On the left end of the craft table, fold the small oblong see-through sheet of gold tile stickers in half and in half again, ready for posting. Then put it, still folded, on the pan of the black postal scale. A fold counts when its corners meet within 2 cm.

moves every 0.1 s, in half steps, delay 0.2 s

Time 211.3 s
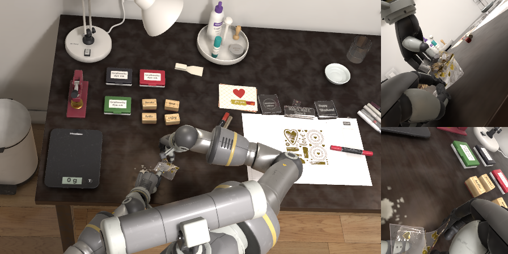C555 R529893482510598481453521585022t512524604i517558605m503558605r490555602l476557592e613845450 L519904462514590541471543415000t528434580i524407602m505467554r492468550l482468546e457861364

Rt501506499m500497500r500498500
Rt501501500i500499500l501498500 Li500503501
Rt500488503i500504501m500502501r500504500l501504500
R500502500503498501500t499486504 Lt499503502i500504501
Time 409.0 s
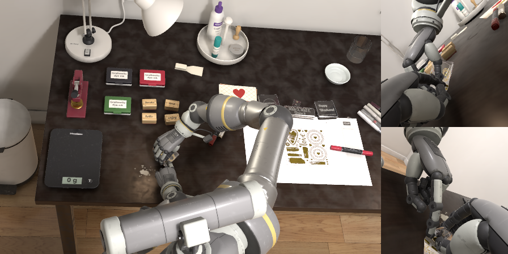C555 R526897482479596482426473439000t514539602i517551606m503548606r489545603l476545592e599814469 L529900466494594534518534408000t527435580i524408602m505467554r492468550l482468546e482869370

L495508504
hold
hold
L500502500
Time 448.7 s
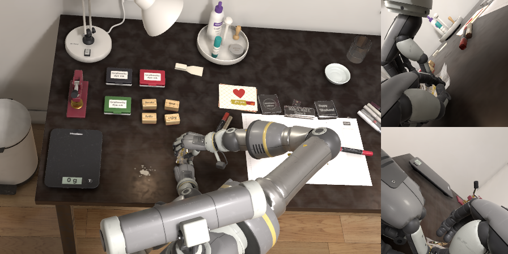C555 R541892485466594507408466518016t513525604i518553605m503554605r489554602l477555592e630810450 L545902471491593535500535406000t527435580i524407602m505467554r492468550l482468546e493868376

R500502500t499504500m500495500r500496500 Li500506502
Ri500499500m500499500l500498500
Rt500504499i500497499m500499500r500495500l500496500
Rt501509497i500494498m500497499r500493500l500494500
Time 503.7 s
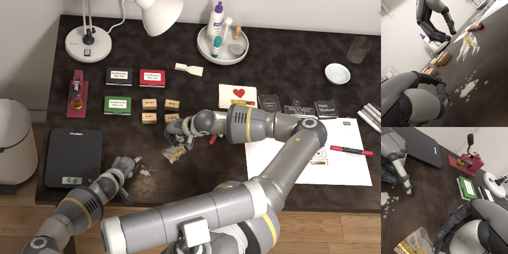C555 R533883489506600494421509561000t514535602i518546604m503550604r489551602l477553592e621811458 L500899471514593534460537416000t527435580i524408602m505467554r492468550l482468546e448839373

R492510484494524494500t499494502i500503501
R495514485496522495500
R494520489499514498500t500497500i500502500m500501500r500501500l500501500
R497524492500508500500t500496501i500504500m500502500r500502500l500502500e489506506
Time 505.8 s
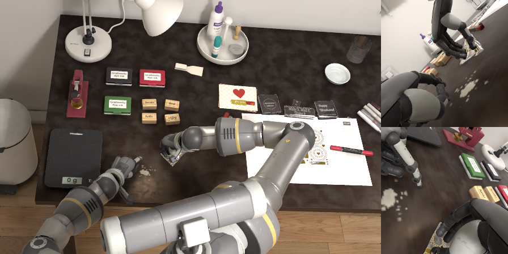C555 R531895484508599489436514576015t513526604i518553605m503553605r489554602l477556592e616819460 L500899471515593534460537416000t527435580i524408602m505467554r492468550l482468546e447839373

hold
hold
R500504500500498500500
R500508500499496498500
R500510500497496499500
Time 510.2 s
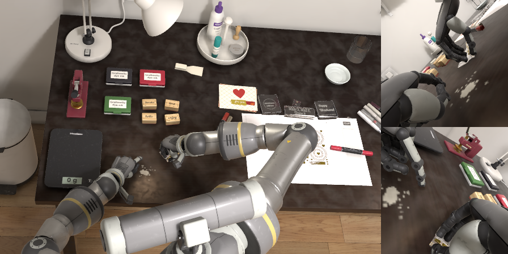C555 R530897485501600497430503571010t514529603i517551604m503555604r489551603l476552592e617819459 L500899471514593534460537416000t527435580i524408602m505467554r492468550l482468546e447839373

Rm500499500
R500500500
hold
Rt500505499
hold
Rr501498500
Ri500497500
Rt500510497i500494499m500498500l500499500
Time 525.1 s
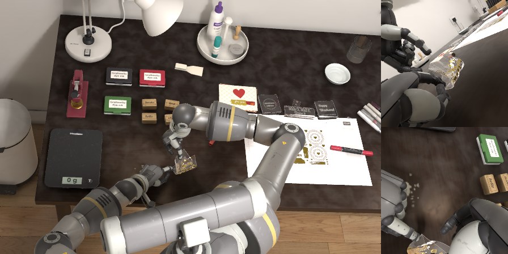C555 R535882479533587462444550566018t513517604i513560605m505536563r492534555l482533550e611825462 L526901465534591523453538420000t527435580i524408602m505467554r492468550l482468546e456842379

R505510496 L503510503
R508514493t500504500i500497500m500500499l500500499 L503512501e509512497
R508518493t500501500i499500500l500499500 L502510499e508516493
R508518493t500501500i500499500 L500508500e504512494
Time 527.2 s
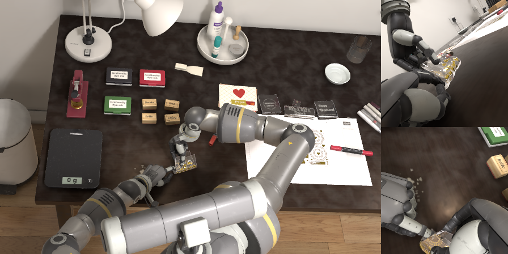C555 R538890476517583446445553565004t513528605i513552605m505537563r492533556l483533550e616821459 L528904466535591523453538420000t527435580i524407601m505467554r492468550l482468546e458846379

Rt500507498i501492498m500500498r500501498l500500499 Li500506502
Rt500510497i501490497m500500497r500500497l500500498
Rm500500497
Rt501507498m500500497r500500498l500500498
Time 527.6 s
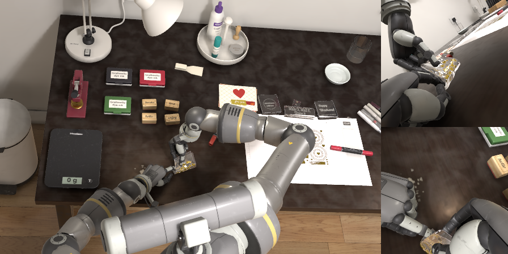C555 R538890476517583446445553565000t513533603i514546605m505537561r492534555l483533550e616821459 L528904466535591523453538420000t527435580i524407602m505467554r492468550l482468546e458846379

Ri501493497m500500497r500500498l500500498
Rt501507497r500500498
R503498497508500504500m500500497r500500498l501500498 Li499506503
R506494492517498507500r500500498
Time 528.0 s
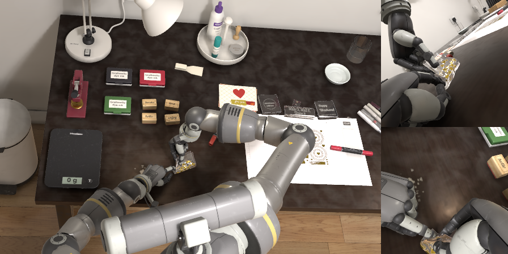C555 R538890476517583446445553565000t513534603i514546604m505537557r492533551l482533547e616821459 L528904466535591523453538420000t527435580i524407602m505467554r492468550l482468546e458846379

R508492487524496508500t501507498m500500498r500500498l500500498
R510492481529494509500m500500498r500501498l500500498
R509494482527496510500m500500498
R506496487522496509500m500501498l500501499 Li499506501
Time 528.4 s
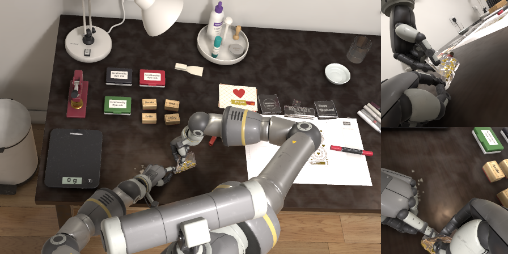C555 R540888474513592462441538571000t513534603i514546604m505537555r492533549l482533544e621813457 L528903466535591524453539420000t527435580i524408602m505467554r492468550l482468546e458846379

R507498489518498509500r499501499
R507498489517498507500
R507498489517498507500l500501499
R507500489517498507500r500501499
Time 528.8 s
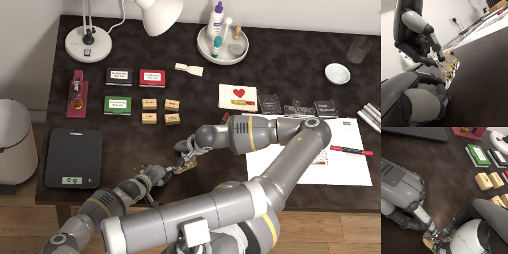C555 R541888472508597477437523575000t513535603i514546604m506538553r492535548l482534543e624806455 L528904466535591523453538420000t527435580i524408602m505467554r492468550l482468546e458846379

R507502489517500507500
R507502489517500507500r500501499 Li498505502
R510502486524500508500
R513506483530500513500
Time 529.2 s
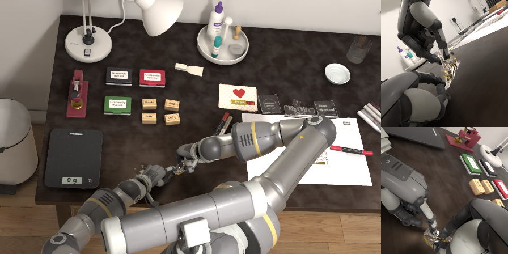C555 R543888470503600491436509576000t513535603i514546604m506538553r492536547l482535543e625802454 L528904466535591523453538420000t527435580i525408602m505467554r492468550l482468546e458846379

R513508483529500517500
R512508485526500520500
R509508488522498520500
R507508489519498517500
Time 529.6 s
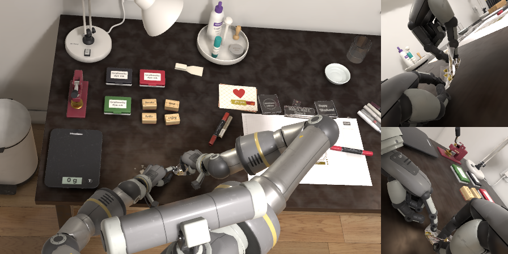C555 R545889467493599510436488576000t513535603i514546604m506538553r492536547l482535543e626801453 L528904466535591523453538421000t527435580i524408602m505467554r492468550l482468546e458846379

R504504494512500511500
hold
R500500500
hold
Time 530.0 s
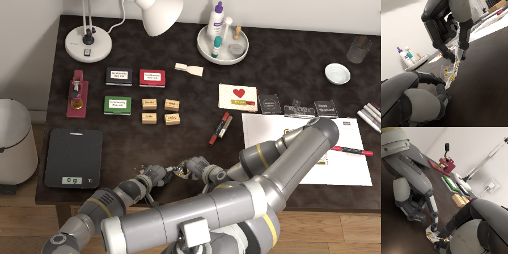C555 R545890466482596521438472573000t513535603i514546604m506538553r492536547l482535543e626803453 L528904466535591523453538421000t527435580i525408602m505467554r492468550l482468546e458846379

hold
R495500504496502495500
R491500510490504491500 Li497505502
R488498515485506488500
R487500517485508488500
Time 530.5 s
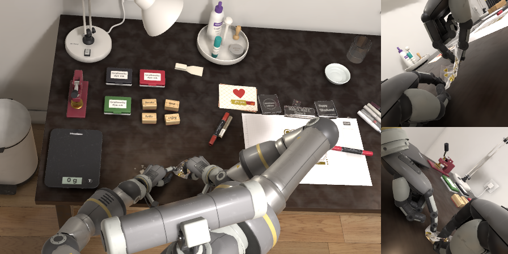C555 R545891466485597519438476575000t513535603i514546604m506538553r492536547l482535543e626803453 L528904466535591523453538421000t527435580i524408602m505467554r492468550l482468546e458846379

R485502518488506489500
R487504517488506491500
R488506515492504494500
R489508512494504496500 Li499505502
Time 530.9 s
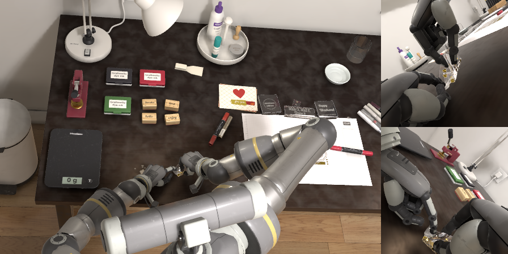C555 R542891470495600508441490580000t513535603i514546604m506538553r492536547l482535543e625806454 L528904466535591523453539421000t527435580i524408602m505467554r492468550l482468546e458846379

R493508509
R497508503
R501508502
R502510499
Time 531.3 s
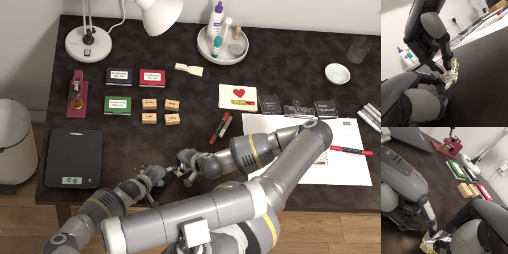C555 R541892471497600506442493581000t513535603i514546604m506538553r492536547l482535543e624809455 L528904466535591524453539421000t527435580i524408602m505467554r492468550l482468546e458846379

hold
hold
Li499505501
hold
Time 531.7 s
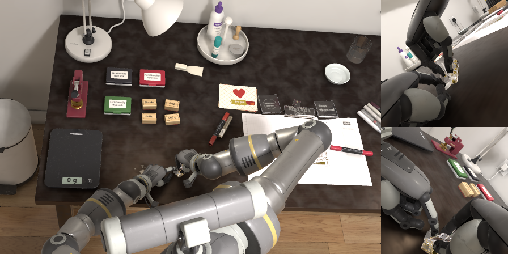C555 R541893471497600506442493581000t513535603i514546604m506538553r492536547l482535543e624810455 L528904466535591523453538421000t527435580i524408602m505467554r492468550l482468546e458846379

hold
R502498499
R505492496497500499500
R510490492
R513492489497498499500
R516498484499494498500
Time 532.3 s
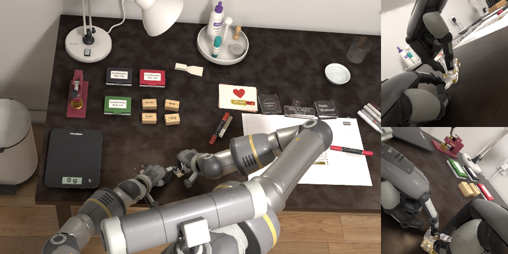C555 R542891470497600505442495581000t513535603i514546604m506538553r492536547l482535543e624807455 L528904466535591523453538420000t527435580i524408602m505467554r492468550l482468546e458846379

R516504484500494500500
R512508487498496501500 Li498506502
R509508490497496497500
R505508496490498491500
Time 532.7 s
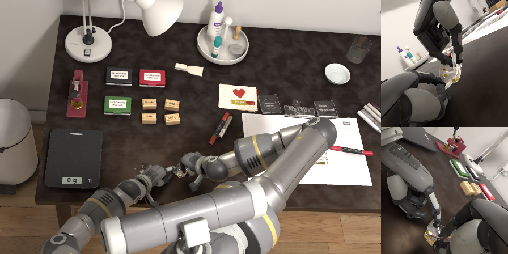C555 R545892467498600504439496579000t513535603i514546604m506538553r492536547l482535543e625804454 L528904466535591523453538420000t527435580i524408602m505467554r492468550l482468546e458846379

R501508502483500487500
R494504508478500485500
R491502512476500481500
R491502512476502479500
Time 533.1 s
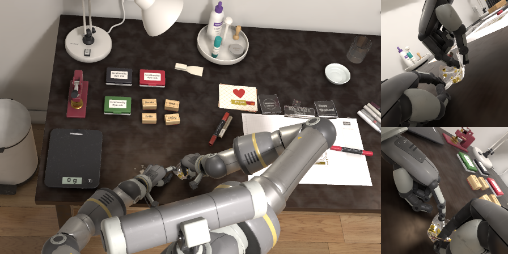C555 R546893467506600493439510578000t513535603i514546604m506538553r492536547l482535543e625805454 L528904466535591523453538421000t527435580i524408602m505467554r492468550l482468546e458846379

R491502512476504481500 Li499505502
R494502506483502487500
hold
hold
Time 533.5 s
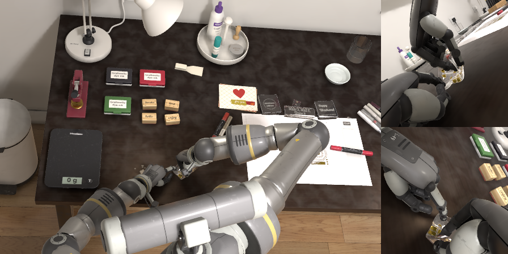C555 R544893468519595476443531576000t513535603i514546604m506538553r492536547l482535543e622812456 L528904466535591523453538420000t527435580i524408602m505467554r492468550l482468546e458846379

R497502503494502496500 Li499505502
R494504508487504492500
R493504511486506490500
R494504508488504491500
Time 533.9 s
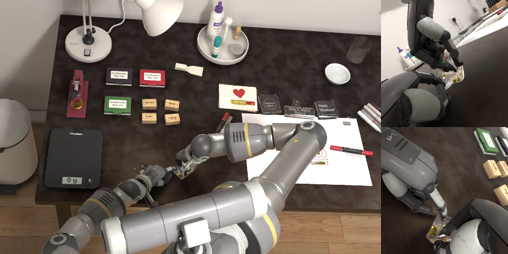C555 R544894469522593471445536575000t513535603i514546604m506538553r492536547l482535543e621814457 L528904466535591523453538420000t527435580i524408602m505467554r492468550l482468546e458846379

R494506506495504498500
R496508506503504501500
R499510503513502508500
R500510500522502515500
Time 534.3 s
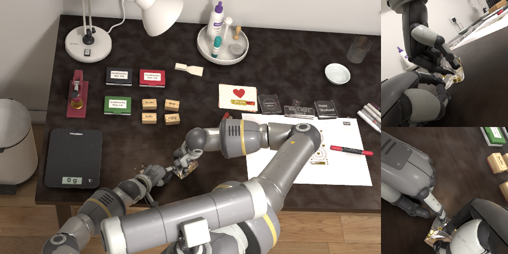C555 R543895470523592468448539576000t513535603i514546604m506538553r492536547l482535543e619818458 L528904466535591523453538420000t527435580i524408602m505467554r492468550l482468546e458846379

R503508497528500520500
R504508494530500519500
R506508494528500520500
R504510494526500519500
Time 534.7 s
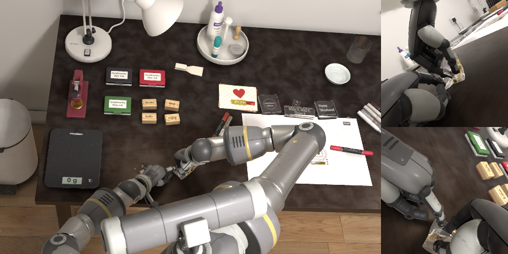C555 R542896471509599488445515582000t513535603i514546604m506538553r492536547l482535543e622813456 L528904466535591523453538420000t527435580i524408602m505467554r492468550l482468546e458846379

R504510494522500515500
R504510494520498514500
R502510495
hold
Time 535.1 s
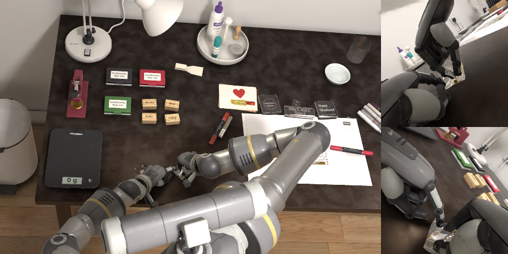C555 R543897470498600504444495582000t513535603i514547604m506538553r492536547l482535543e624811455 L528904466535591523453538420000t527435580i524408602m505467554r492468550l482468546e458846379

hold
R500504500506504504500
R499504503512508511500t500503499i501494498m500500501r500500501l500500501
R497502503517512511500t500497501i500500499m500499505r500498505l501499505
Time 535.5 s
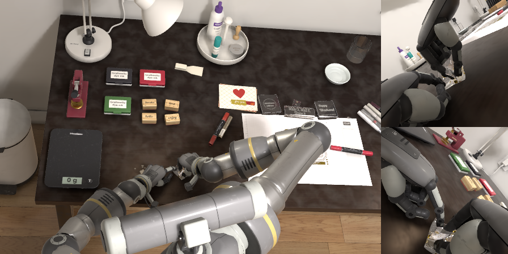C555 R543897470496600508445491583000t513535603i514547604m506538553r492536547l482535543e624811455 L528904466535591524453539420000t527435580i524408602m505467554r492468550l482468546e458846379

R499502503519514510500t500494501i500503501m500499506l500499504
R499502503521514512500t500490501i499508501m500499507r500499507l501498505
R501500502521516512500t500492501i499505501r500500505l500499503
R501500502521518512500t500490501i499506500r500500505
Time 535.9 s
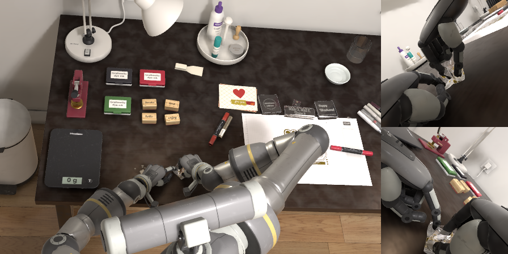C555 R542896471490597521454477586000t513531604i513550605m506537559r492534552l482533547e623816455 L528904466535591524453538420000t527435580i524408602m505467554r492468550l482468546e458846379

R503500501520518510500i500501500m500500502r500500502l500500501
R502500499520518508500t500489501i500504500l500500501
R500500500517514507500i500501500r500500499
R500500500515510505500t499487500i499505500 Li500506501
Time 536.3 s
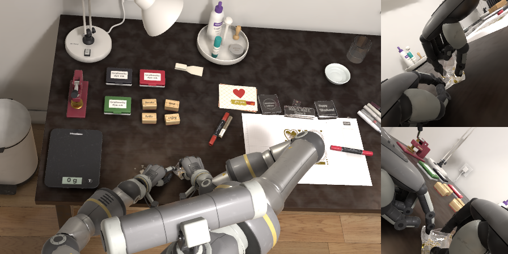C555 R542895472487592537468461586008t513525604i513555605m506536562r492534556l482533550e622824453 L528904466535591523453538420000t527435580i524408602m505467554r492468550l482468546e458846379

R502502499510506503500t500488500i500504500e492516501
Rt500489500
R501504502503502501500t499490501 Li499505502
hold
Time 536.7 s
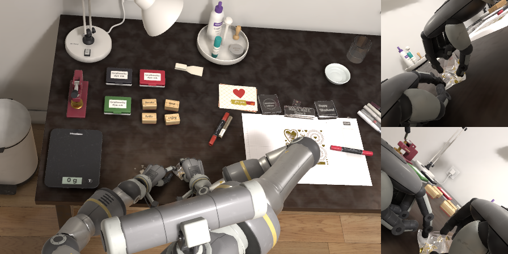C555 R542895472487589544473454584016t513519603i513559605m506537563r492534556l482533550e621828453 L528904466535591523453538420000t527435580i525409602m505467554r492468550l482468546e458846379

R502504499
Li499504502
Rt499493502 L498500501
L498494501
L498486501e499506492
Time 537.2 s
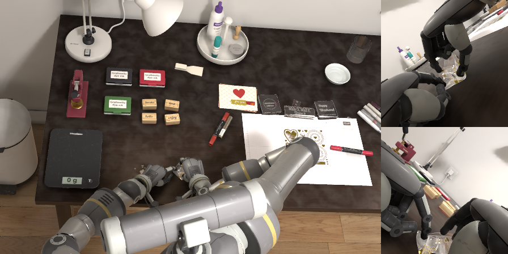C555 R542894473486588545474453584017t513518604i513560605m506537563r492534556l482533550e621828453 L528903466535591523453538420000t527435580i525409603m505467554r492468550l482468546e458846379

Rt499493501 L498478501e496510489
L502474499i499499499e495504491
L503474497i500497499e494500494
L507478491i500496498e493504492
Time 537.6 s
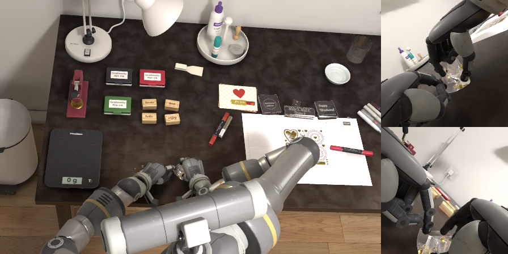C555 R542894472486588545474453584017t513518605i513560605m506537563r492534556l482533550e621828453 L528899466534591523453538420000t527435580i524412604m505467554r492468550l482468546e457847377

Rt499494500 L510488486i501497499e496512489
L512496487e502518487
L514504486
L511512488
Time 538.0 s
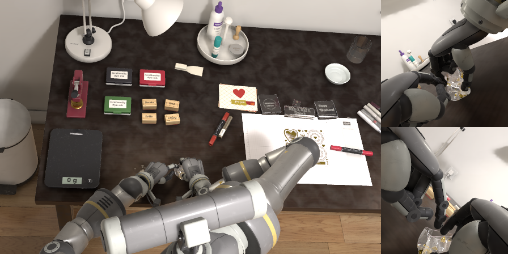C555 R542894472486588545474453584017t513518605i513560605m506537563r492534556l482533550e621828453 L530896463534591523453538420000t527435580i524408602m505467554r492468550l482468546e457849374

L507518491
L503520497
L502522499
Rt499494501 L500520500
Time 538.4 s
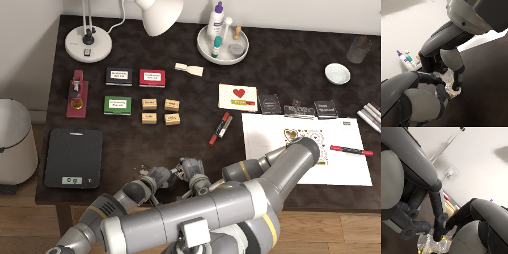C555 R542894472486588545474453584017t513518605i513560605m506537563r492534556l482533550e621828453 L531899461534591523453538420000t527435580i524408602m505467554r492468550l482468546e458852373

L500518500
Rt499495501 L501514502
L501514502
L500510500
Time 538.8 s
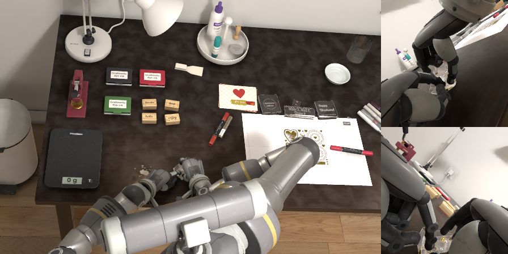C555 R542894472486588545474453584017t513518605i513560605m506537563r492534556l482533550e621828453 L531903461534591523453538420000t527435580i525407602m505467554r492468550l482468546e459853373

Rt499495500
Li499502501
Li499503501
hold
R502502499
R502496499t499497500 Li499503501
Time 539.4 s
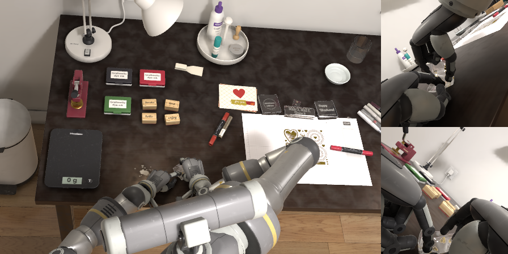C555 R542894472486588545474453584017t513518605i513560605m506537563r492534556l482533550e621828453 L532904461534591523453538420000t527435580i524406601m505467554r492468550l482468546e459854373

R503488497502496499500t499500500i500499500 Li499504501
R504482494503492501500t500507499i500494499m500500499r500500499l500500499 Li499504502
R510478492505488502500t501512498i501490498m500500497r500500497l501500498
R514476491507484502500t501500500i500501500m500500499r500500499l501500500 Li500504502
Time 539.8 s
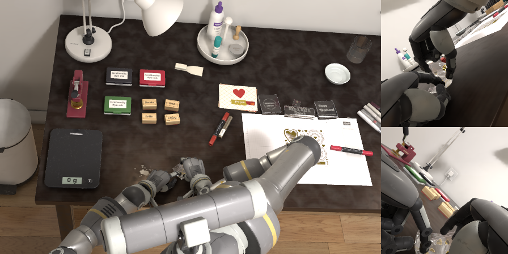C555 R543892472485588546472452583016t512519604i513558605m506536563r492534555l482533550e622825453 L532904461534591523453538420000t527435580i524407601m505467554r492468550l482468546e459854373

R516480492508480504500t500500501i499501501m500500501r500500501l500500501
R518484496508478504500t500501501i500499501 Li500505501
R518490496508480504500i500496500l500500501
R516496497508482504500t500505500i500495500
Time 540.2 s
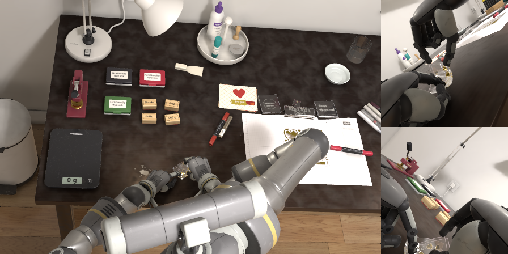C555 R547887470475584548460446574009t513524605i513554605m506536562r492534555l482533550e625815454 L531903461534591523453538420000t527435580i524407602m505467554r492468550l482468546e459854373

R508500499505486502500t500502500i500499500
R502500499t500506498i501494498m500500499r500500499l500500499 Li499504502
Rt500502500i500498500m499500500r499500500l501500500
Rt500501500i500499500r499500500l501500500
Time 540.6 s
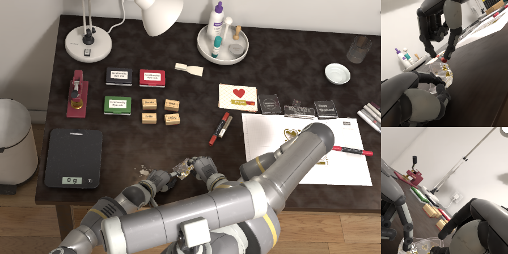C555 R548887470470582548455443569003t513527604i513551605m506537562r492534555l482533550e626810453 L532904461534591523453538420000t527435580i524407601m505467554r492468550l482468546e459854373

Rt500504499i500496499m500500499r500500499l500500499
R498504505500498500500t500501500i500499500m500500501r501500500l500500501 Li499505502
R491512510500492500500l500500501 L500506500
R486518514500490500500t500502500i500499500m500500499l501500500
R486522515t500499501i500501501m500501500l500500499
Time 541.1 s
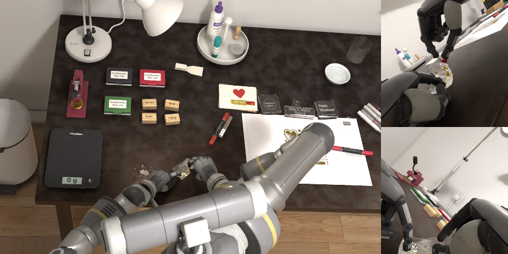C555 R547888470469582548454443568000t513530604i513548605m505536563r492534555l482533550e626811453 L532903461535591523453538420000t527435580i524408602m505467554r492468550l482468546e459854373

R488524515t500501500i500499500m500500499
R489524510t500499501i500501501m500500501l500500501 Li499505501
R492520507l500500501
R498516505i500501500
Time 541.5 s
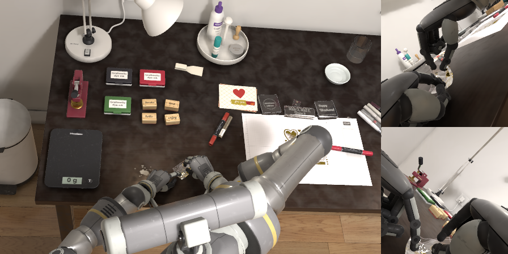C555 R545892473468582547452443567000t513531604i513548605m505537562r492534555l482533549e625816453 L532903461535591524453539420000t527435580i524408602m505467554r492468550l482468546e459854373

R500514500
R500512500t500499500
R503510503t500497500
R508506506 Li500505502
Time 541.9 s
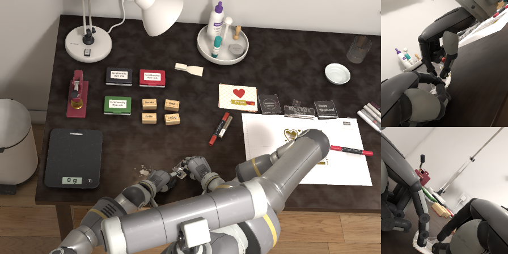C555 R544895474468582547452443567000t513534604i514549605m505537563r492534555l482533550e625818453 L532904461535591523453538420000t527435580i524408601m505467554r492468550l482468546e459854373

R513504508t499494501
R516504509t498493501
R516504509t497492502
R516504509t496492502
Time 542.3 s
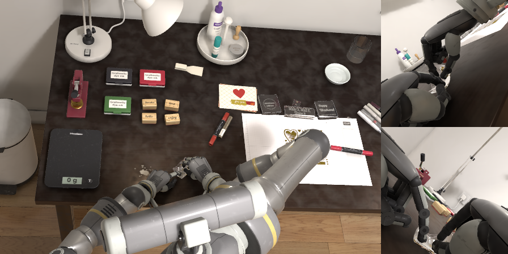C555 R546896475467582547452443567000t515534603i514549605m505537563r492534555l482533550e625817453 L532904461535591523453538420000t527435580i525407601m505467554r492468550l482468546e459854373

R519502510t495492502 Li498507503
R519504510t494491502
R513504508500500500500t495491502
hold
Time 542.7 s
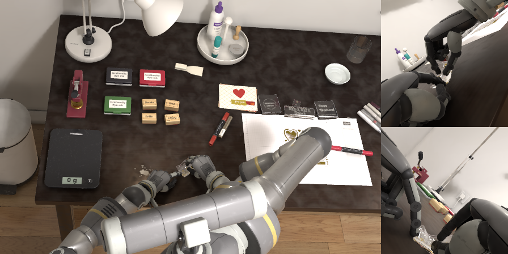C555 R549896477467582547452443567000t513532604i514549605m505537563r492534555l482533550e625814453 L532904461534591523453538420000t527435580i525408602m505467554r492468550l482468546e459854373

Rt497491502 Li499504501
Rt498491502
Rt499492502
L498502501
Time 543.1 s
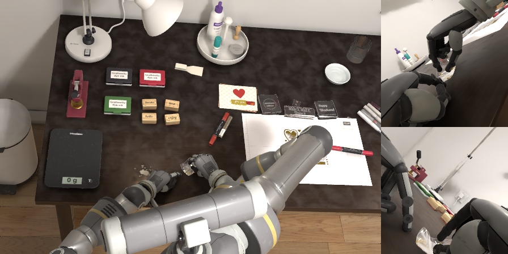C555 R550896477467582547452443567000t511530604i514549605m505537563r492534555l482533550e625813453 L532904461535591523453538420000t527435580i524409602m505467554r492468550l482468546e459854373

Rt500492502 L500492500
L503482501
Rt501492502 L511474507i499501500
L520472510i500497499
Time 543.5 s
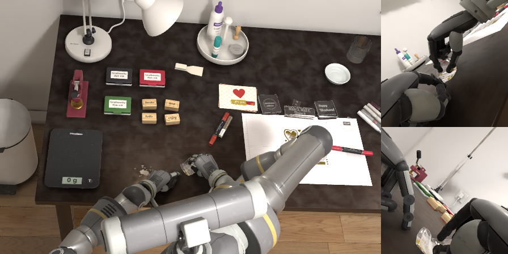C555 R550895477467582547452443567000t511530605i514549605m505537563r492534555l482533550e625813453 L532902461534591523453538420000t527435580i523412603m505467554r492468550l482468546e459854373

L527480512i501496499e520508510
Rt501492501 L530492513i501497499e530518506
L523506511e527516505
L515516507e521510505
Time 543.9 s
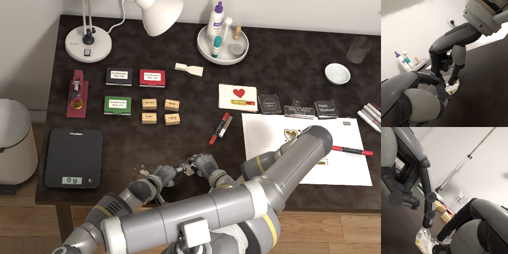C555 R550895477467582547452443567000t511530605i514549605m505537563r492534555l482533550e625813453 L538898464534591523453538420000t527435580i524408602m505467554r492468550l482468546e463855374

Rt502492501 L508520506
L505522502
L501522502
Rt501493502 L500518500
